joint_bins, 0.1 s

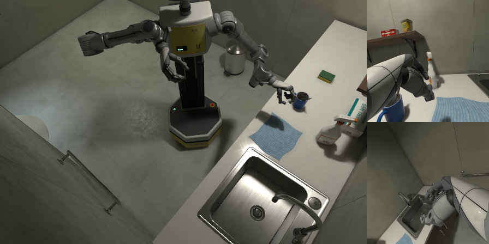R joints 101 70 -56 128 -115 73 -39, 533 -43 542, 40 77 -50, 88 -47 0, 49, tips 13 18 134, 25 82 135, 6 83 135, -11 84 131. L joints -5 41 -3 124 -22 -74 95, 544 538 196, 66 19 -73, -28 -83 -48, 6, tips 17 -35 123, 18 -67 124, 7 -47 80, -11 -43 71. Torso joints 857. Camera 1324 -28 1404, -52 -4 -86, 7 99 -9

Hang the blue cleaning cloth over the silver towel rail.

128 128 128 128 128 128 128 117 128 124 129 128 131 128 128 128 128 128 128 128 130 134 125 130 139 128 120 15 128 128 128 128 128 128 128 128 128 128 128 128 128
